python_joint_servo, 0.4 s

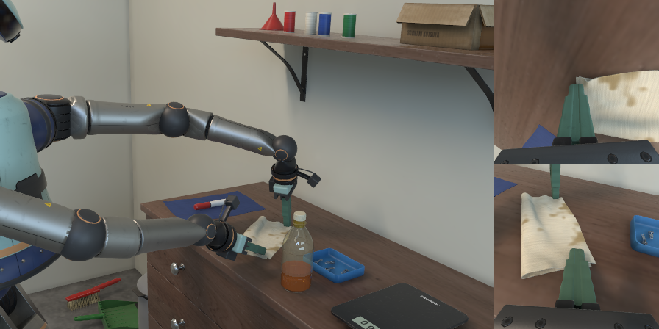R joints 64 -19 -90 41 -122 16 10, 539 292 15, 44 76 -48, 86 -50 1, 0. L joints 86 39 -103 40 -97 75 -7, 581 490 17, 5 29 -96, -18 -94 -29, 0. Torso joints 307. Camera 727 -935 581, -17 95 -28, 98 19 3
right.servo_j([1.121, -0.333, -1.575, 0.714, -2.128, 0.284, 0.176])
right.gripper.move(0.000)
left.servo_j([1.503, 0.683, -1.806, 0.690, -1.691, 1.308, -0.126])
left.gripper.move(0.000)
torso.move(0.307)

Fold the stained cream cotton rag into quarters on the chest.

right.servo_j([1.190, -0.281, -1.579, 0.844, -2.016, 0.386, 0.105])
left.servo_j([1.579, 0.738, -1.773, 0.879, -1.654, 1.415, -0.020])
